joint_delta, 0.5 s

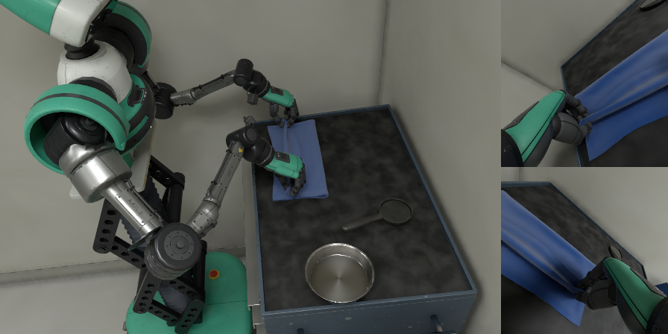R joints 41 40 -66 118 19 -82 68, 432 -83 29, 1 -1 -100, 100 0 1, 1, tips 15 35 126, 21 51 126, 3 51 126, -12 47 122, -28 49 109. L joints 3 17 -12 120 6 -83 19, 443 184 28, -1 1 -100, -100 0 1, 3, tips 16 -40 122, 21 -58 125, 4 -58 124, -12 -54 122, -28 -56 109. Torso joints 414. Camera 398 -898 889, -6 72 -69, 99 -4 -13

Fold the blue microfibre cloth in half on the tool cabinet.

R504500504506506492498540t500482498i500524500m501522500r500526500l499524501 L505500501506502489499539t499521502i500483501m500483501r500481500l500480500
